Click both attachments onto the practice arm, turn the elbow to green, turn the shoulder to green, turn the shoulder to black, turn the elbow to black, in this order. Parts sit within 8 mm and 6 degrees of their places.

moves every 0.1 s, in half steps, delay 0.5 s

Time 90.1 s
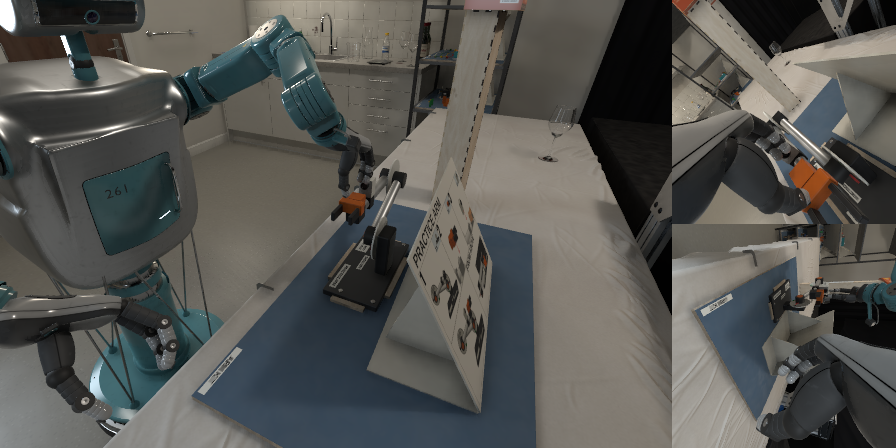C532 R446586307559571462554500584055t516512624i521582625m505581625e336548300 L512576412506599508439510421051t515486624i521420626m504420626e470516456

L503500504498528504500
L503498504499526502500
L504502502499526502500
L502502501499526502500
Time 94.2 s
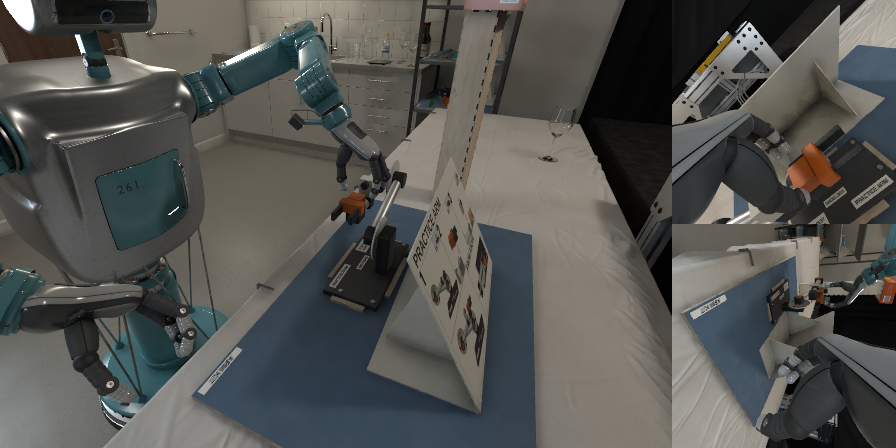C532 R450586312559571462554500584055t516512624i521582625m505581625e339548304 L514579415500600500410500543051t515486624i521420626m504420626e479518497

L484500478 B502513500
L485500481 B502511500
L488500485 B502510500
L490500488 B502508500
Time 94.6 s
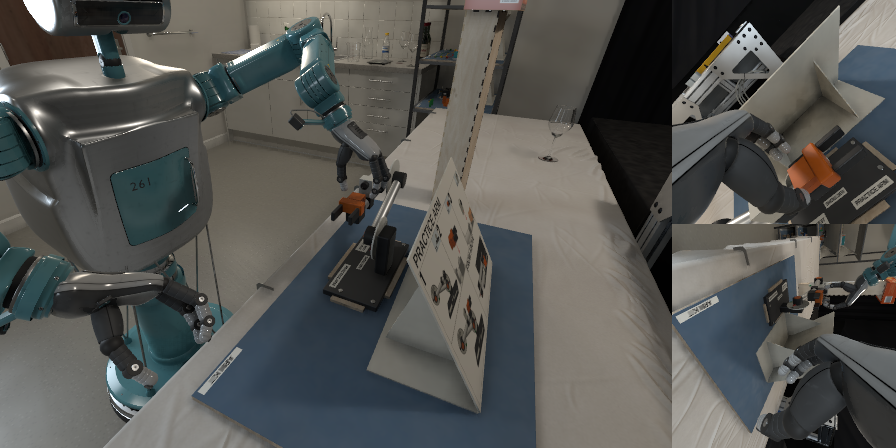C532 R454586317559571462554500584055t516512624i521582625m505581625e343548309 L514579414500600500410500543051t515486624i521420626m504420626e483517497

L493500492 B501506500
L495500493
hold
hold
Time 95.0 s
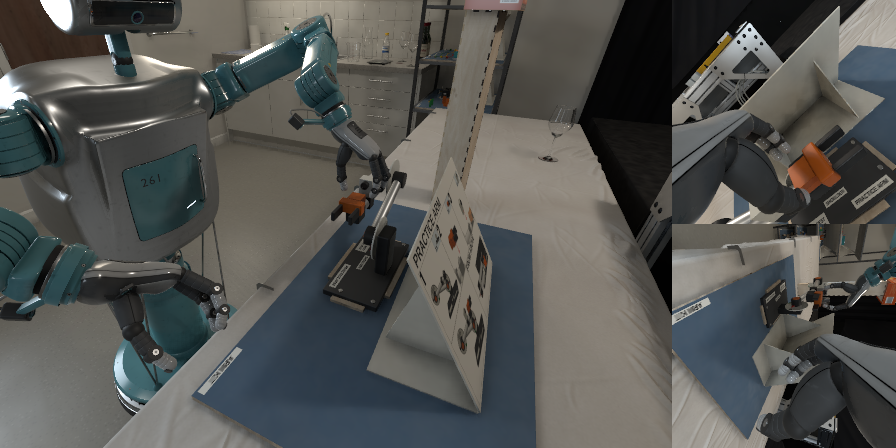C532 R458586322559571462554500584055t516512624i521582625m505581625e347548314 L514579414500600500410500543051t515486624i521420626m504420626e486516497

hold
hold
L500502500
L498506499
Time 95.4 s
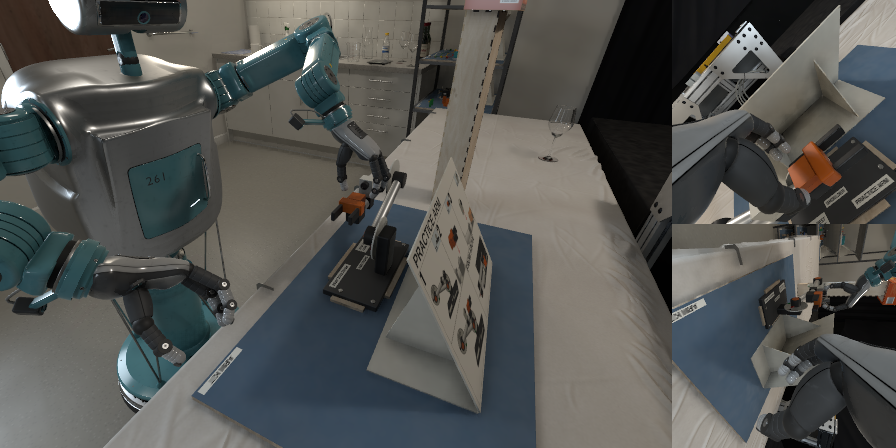C532 R459586323559571462554500584055t516512624i521582625m505581625e348548316 L514579415500600500410500543051t515486624i521420626m504420626e488516497

L498514499
L500518500
L500522500
L500524500
L500522500
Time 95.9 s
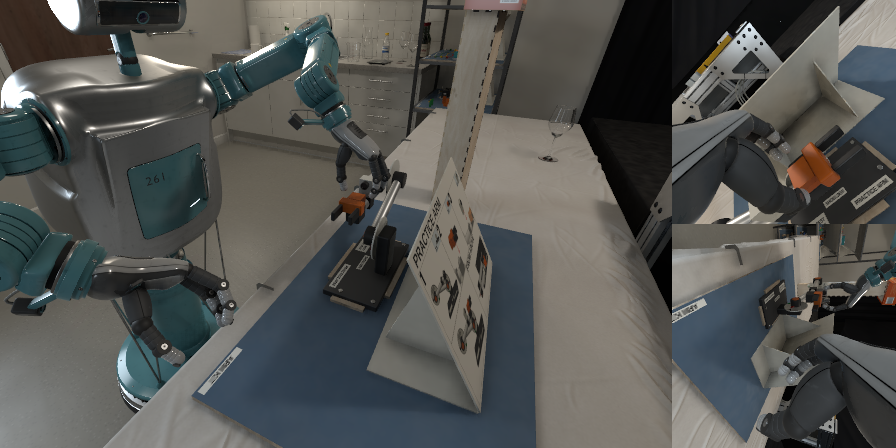C532 R459586323559571462554500584055t516512624i521582625m505581625e348548316 L514579414500600500410500543051t515486624i521420626m504420626e488516497

L500520500
L500522500
L503524499
L503522499
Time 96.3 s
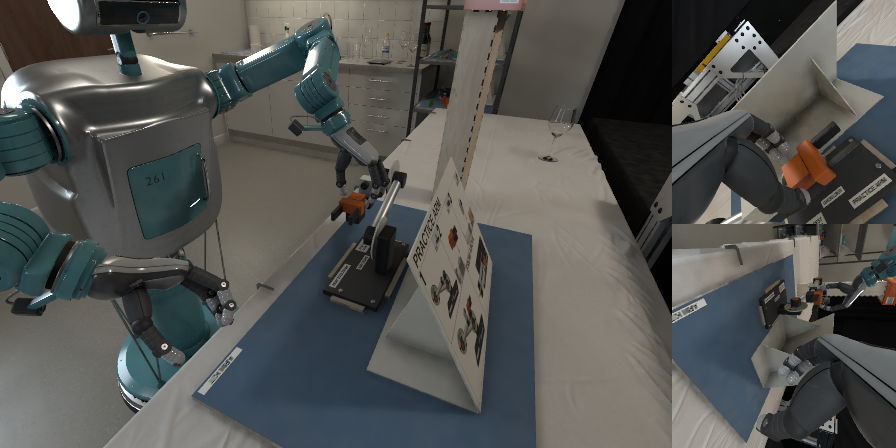C532 R459586323559571462554500584055t516512624i521582625m505581625e348548316 L513583414500600500410500543051t515486624i521420626m504420626e489517497

L501518498
L498514499
L498508499
L500504500
